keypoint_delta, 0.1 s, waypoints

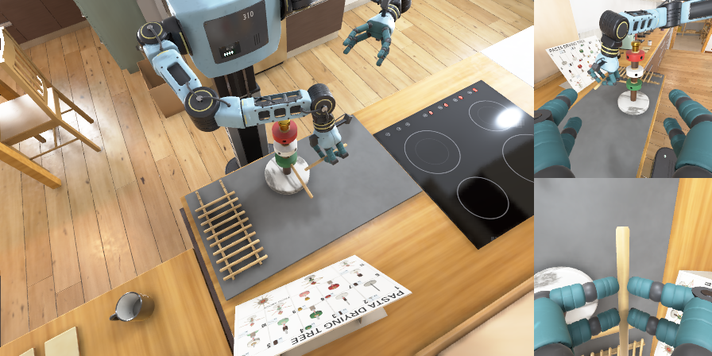R 132 752 467, 19 95 -23, 48 -29 -83, 5, tips 19 -10 108, 19 11 108, -19 11 108, -19 -10 108. L 250 592 757, -60 27 -76, -78 4 62, 100, tips 19 58 131, 19 -58 131, -19 -58 131, -19 58 131. Base. Camera 939, -8 88 47, 100 9 0

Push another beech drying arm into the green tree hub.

R524512559505497496500500504t500504497i500494496m500494496r500506496 L499499500497502503504501497t500500500i500500500m500500500r500500500 B500500500
